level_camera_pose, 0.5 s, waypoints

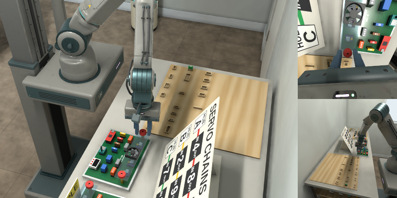R -16 920 855, 0 100 0, -99 0 12, 30. Base. Camera 1835, 0 67 74, 100 0 0
R496730464500600500401500512030 B500500500

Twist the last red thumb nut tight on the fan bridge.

R496730464500600500453500412030
